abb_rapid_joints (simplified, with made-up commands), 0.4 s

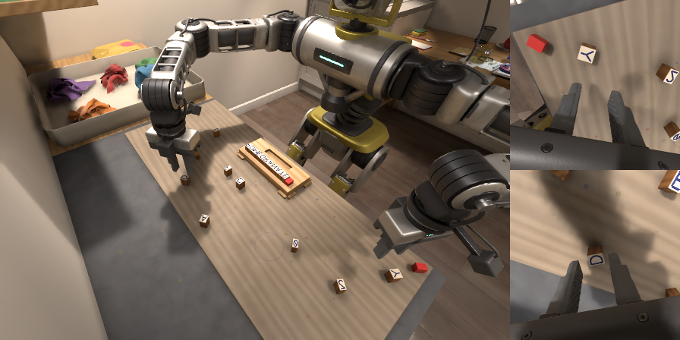R joints 92 22 -94 75 -88 88 -163, 523 -94 68, 1 0 -100, -59 81 0, 31. L joints 78 91 -75 127 93 -93 -80, 310 364 87, 0 -1 -100, 90 -45 0, 32. Torso joints 325. Base. Camera 640 348 513, -43 -53 -73, -78 62 2
T_ROB_R: MoveAbsJ [92.0,21.6,-93.6,75.0,-87.8,87.6,-162.6], v10, fine, tool0;
T_ROB_R: g_MoveTo 31.2;
T_ROB_L: MoveAbsJ [78.5,90.6,-75.0,127.0,92.6,-92.6,-79.9], v10, fine, tool0;
T_ROB_L: g_MoveTo 31.9;
Set_torso [325.4];
Set_base [0.0,0.0,0.0];

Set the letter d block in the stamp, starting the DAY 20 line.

T_ROB_L: MoveAbsJ [75.7,94.8,-76.5,122.5,90.8,-88.9,-93.0], v150, fine, tool0;
Set_base [-0.1,-0.1,0.0];
